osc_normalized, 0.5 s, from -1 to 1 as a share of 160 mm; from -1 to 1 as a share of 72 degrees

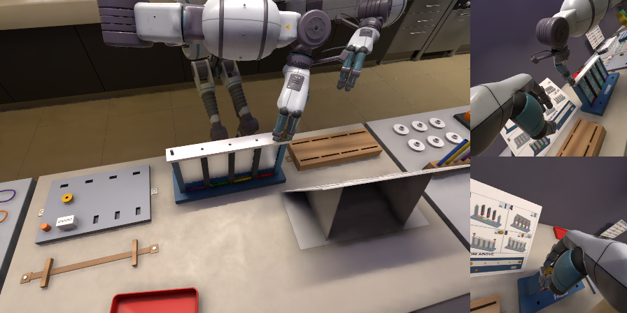R 761 -122 197, 2 -2 -100, 68 -73 3, 22, tips 27 36 152, 31 74 153, 5 83 155. L 683 125 243, 32 -32 -89, -62 64 -45, 31, tips 21 -32 153, 30 -83 155, 6 -84 155. Camera 1136 -459 669, -57 27 -78, 40 91 2

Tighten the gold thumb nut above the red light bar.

[-0.001, 0.001, 0.000, 0.000, 0.000, 0.007, 0.31, -0.020, -0.022, 0.004, -0.003, 0.062, 0.010, 0.003, 0.013, -0.002, -0.001, 0.002, 0.000, 0.000, 0.000, 0.000, 0.48, 0.000, 0.000, 0.000, 0.000, 0.000, 0.000, 0.000, 0.000, 0.000]
